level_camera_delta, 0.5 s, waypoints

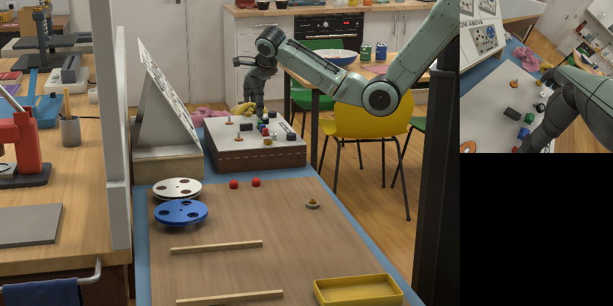R 64 517 1843, -2 100 1, -16 -2 99, 115, tips 19 -32 136, 27 141 138, 5 142 139, -16 143 135. Base. Camera 656, -1 34 94, 100 2 0

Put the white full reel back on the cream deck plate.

R521503301499446502500t500503501i500500500m500499500r500500500 B500500500
